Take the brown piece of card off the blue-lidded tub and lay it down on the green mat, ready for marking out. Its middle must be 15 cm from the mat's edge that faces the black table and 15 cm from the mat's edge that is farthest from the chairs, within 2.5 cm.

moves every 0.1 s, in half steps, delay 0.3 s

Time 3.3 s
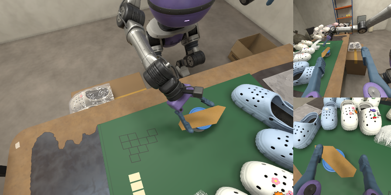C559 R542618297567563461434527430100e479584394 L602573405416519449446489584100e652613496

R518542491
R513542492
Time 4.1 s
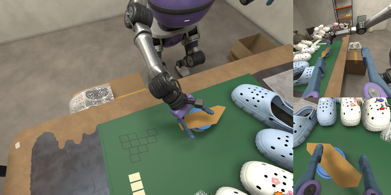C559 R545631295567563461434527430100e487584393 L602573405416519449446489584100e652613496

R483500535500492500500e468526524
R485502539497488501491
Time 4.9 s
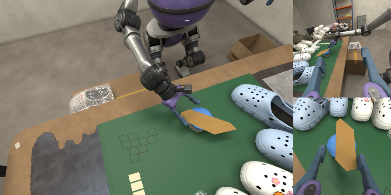C559 R539633309570563466446516417085e474594403 L602573405416519449446489584100e652613496

R496504517491486503500
R499502509494492501503
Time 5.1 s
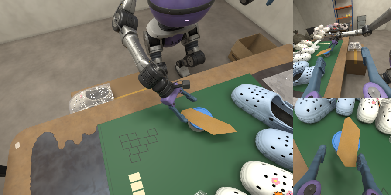C559 R537634313571563468454507412085e470595405 L602573405416519449446489584100e652613496

hold
R500500500
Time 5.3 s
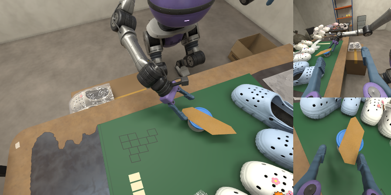C559 R537635315572563470460502408085e468596406 L602573405416519449446489584100e652613496

R500500500500500500496
hold
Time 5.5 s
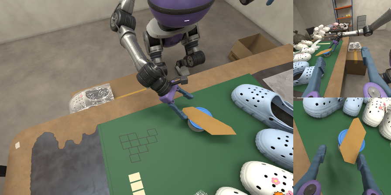C559 R537635316572563470462500408087e468596407 L602573405416519449446489584100e652613496

hold
R500500500500500500507
hold
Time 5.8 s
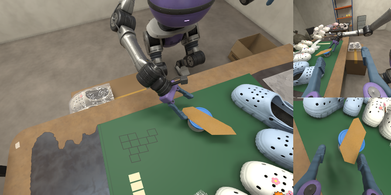C559 R537635316572563470462500408088e468596407 L602573405416519449446489584100e652613496

hold
R504480488500502500506
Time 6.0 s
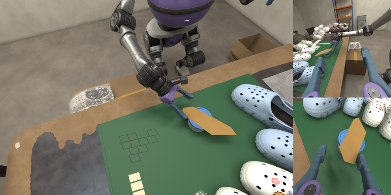C559 R537635316572563470462500408084e468596407 L602573405416519449446489584100e652613496

R510460475500506500500
R531456458502514501500
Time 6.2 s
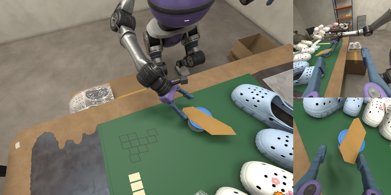C559 R537635316572563470462500408084e468596407 L602573405416519449446489584100e652613496

R550464445502524501500
R560480442499528502500
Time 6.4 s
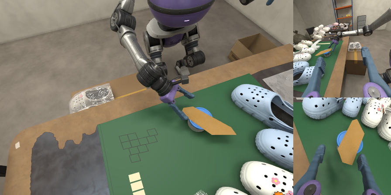C559 R537632314572562469461500408090e468596406 L602573405416519449446489584100e652613496

R560496445499528502500
R555510453500522500500
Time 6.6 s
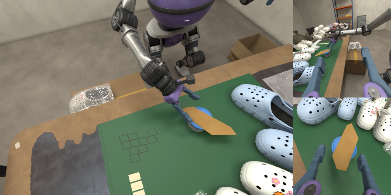C559 R542628309570563465455500411090e471593403 L602573406416519449446489584100e652613496

R547520460500516500500
R535528471
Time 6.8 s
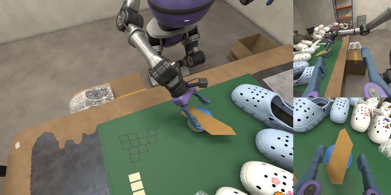C559 R548626303565563458446500416090e477591400 L602573405416519449446489584100e652613496

R526530479
R516530487
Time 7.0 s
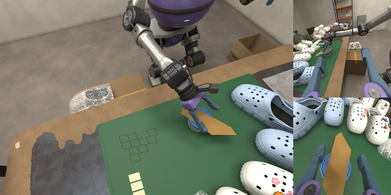C559 R554628298562563454440500420090e484589397 L602573405416519449446489584100e652613496

R510524492
R503512495
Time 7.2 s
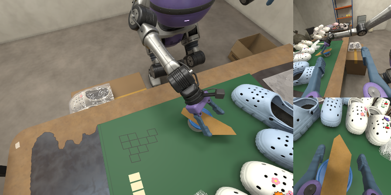C559 R558631295561563453438500421090e491587395 L602573405416519449446489584100e652613496

R501504498
hold
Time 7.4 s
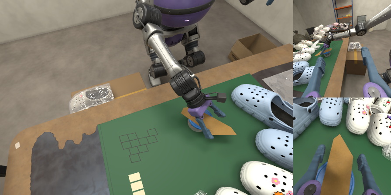C559 R559634294561563452438500421090e496585394 L602573405416519449446489584100e652613496

hold
R500500500500500500475
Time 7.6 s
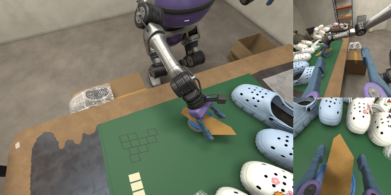C559 R560635294561563452438500421090e498584393 L602573405416519449446489584100e652613496

hold
hold
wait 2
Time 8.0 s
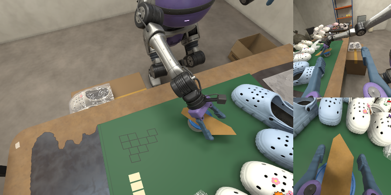C559 R560635294561563452438500421090e498584393 L602573405416519449446489584100e652613496

hold
R500500500500500500497
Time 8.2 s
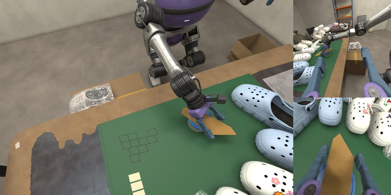C559 R560635294561563452438500421067e498584393 L602573405416519449446489584100e652613496

hold
hold
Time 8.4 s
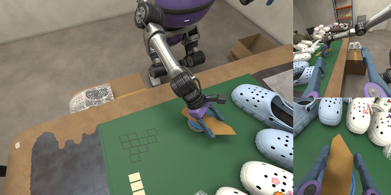C559 R560635294561563452438500421067e498584393 L602573405416519449446489584100e652613496

R498488499
R496476499
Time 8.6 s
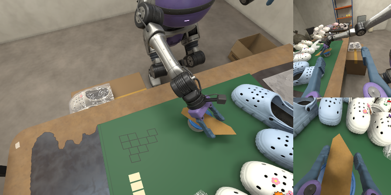C559 R560635294561563452438500421067e498584393 L602573405416519449446489584100e652613496

R487472498
R482472497
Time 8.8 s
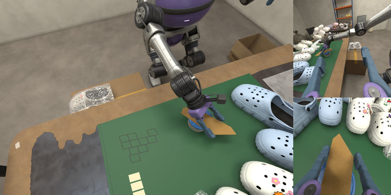C559 R560634294561563452438500421067e498584393 L602573405416519449446489584100e652613496

R477476494
R479484495
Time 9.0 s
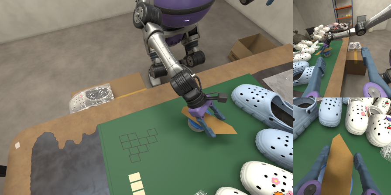C559 R559631293561563452438500421067e496584393 L602573405416519449446489584100e652613496

R488492496
R496498499
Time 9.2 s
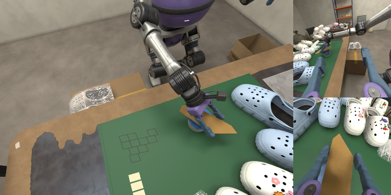C559 R557628293561563452438500421067e494584393 L602573405416519449446489584100e652613496

hold
hold
